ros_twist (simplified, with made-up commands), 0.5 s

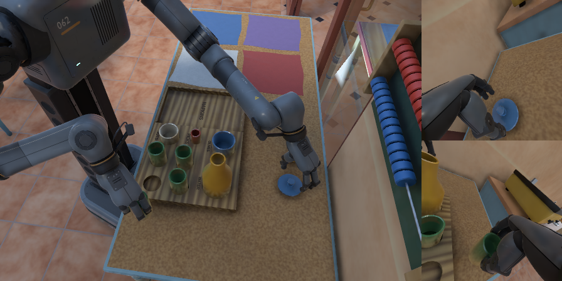R 399 -250 121, 0 1 -100, 91 -40 0, 43, tips 16 16 124, 26 78 125, 6 73 125, -13 42 57. L 726 65 64, -1 1 -100, -92 39 1, 69, tips 17 -4 124, 27 -89 125, 6 -89 125, -13 -40 66. Base. Camera 719 -433 836, -29 51 -81, 87 49 0

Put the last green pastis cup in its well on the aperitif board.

right_twist: {linear: {x: -0.063, y: 0.135, z: 0.003}, angular: {x: 0.00, y: 0.00, z: -0.16}}
right_gripper: {position: 0.028}
right_thumb: {thumb_x: 0.002, thumb_y: -0.002, thumb_z: -0.002}
right_index: {index_x: 0.000, index_y: 0.000, index_z: 0.000}
right_middle: {middle_x: 0.000, middle_y: 0.000, middle_z: 0.000}
right_ring: {ring_x: 0.000, ring_y: 0.004, ring_z: -0.003}
left_twist: {linear: {x: 0.000, y: 0.000, z: 0.000}, angular: {x: 0.00, y: 0.00, z: 0.00}}
left_gripper: {position: 0.069}
left_thumb: {thumb_x: 0.000, thumb_y: 0.000, thumb_z: 0.000}
left_index: {index_x: 0.000, index_y: 0.000, index_z: 0.000}
left_middle: {middle_x: 0.000, middle_y: 0.000, middle_z: 0.000}
left_ring: {ring_x: 0.000, ring_y: 0.000, ring_z: 0.000}
cmd_vel: {linear: {x: 0.000, y: 0.000}, angular: {z: 0.000}}
